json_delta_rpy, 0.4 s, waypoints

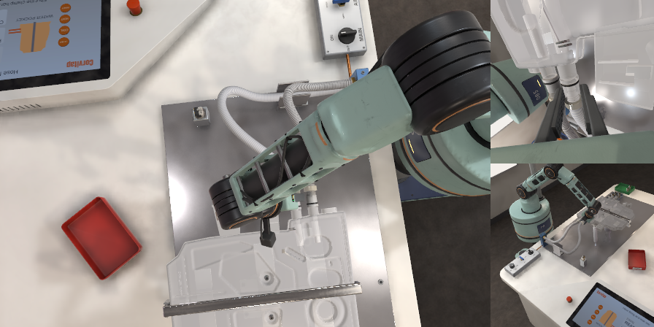R 478 130 151, -55 0 -84, 84 0 -55, 22. Camera 585 158 1056, -1 -13 -99, -99 12 -1

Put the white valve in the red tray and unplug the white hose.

{"arm": {"position": {"x": 2.0, "y": -35.6, "z": -1.7}, "rotation": {"roll": 0.1, "pitch": 0.0, "yaw": -0.1}, "grip": 0.00}}
